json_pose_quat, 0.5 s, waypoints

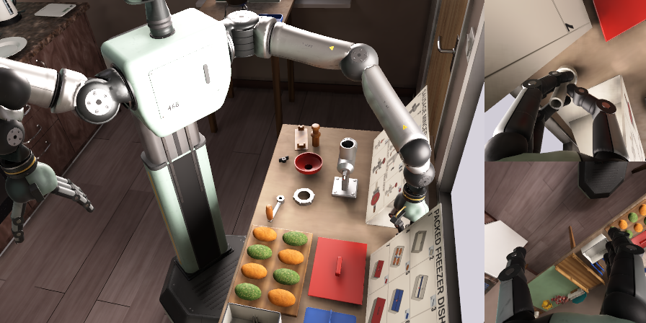R 310 -453 475, 0 0 -100, 0 100 0, 126, tips 0 -75 145, 23 74 147, 0 74 147, -23 74 147. L 637 351 70, 0 -5 -100, -100 -7 0, 13, tips 0 10 142, 23 3 142, 0 -20 148, -23 4 142. Base. Camera 1093 -428 1154, -64 37 -67, 59 80 -11
{"right": {"position": [0.310, -0.453, 0.475], "rotation": [0.001, 0.000, -1.000, -0.001], "gripper": 0.126, "thumb": [0.000, -0.075, 0.145], "index": [0.023, 0.074, 0.147], "middle": [0.000, 0.074, 0.147], "ring": [-0.023, 0.074, 0.147]}, "left": {"position": [0.637, 0.351, 0.070], "rotation": [0.016, 0.730, -0.683, 0.018], "gripper": 0.013, "thumb": [0.000, 0.010, 0.142], "index": [0.023, 0.003, 0.142], "middle": [0.000, -0.020, 0.148], "ring": [-0.023, 0.004, 0.142]}, "base": [0.000, 0.000, 0.000]}

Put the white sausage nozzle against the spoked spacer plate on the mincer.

{"right": {"rotation": [0.000, 0.000, -1.000, 0.000]}, "left": {"position": [0.635, 0.357, 0.095], "rotation": [0.029, 0.721, -0.692, -0.017], "gripper": 0.000, "thumb": [0.000, 0.006, 0.142], "index": [0.023, 0.000, 0.144], "middle": [0.000, 0.000, 0.142], "ring": [-0.023, 0.001, 0.144]}}
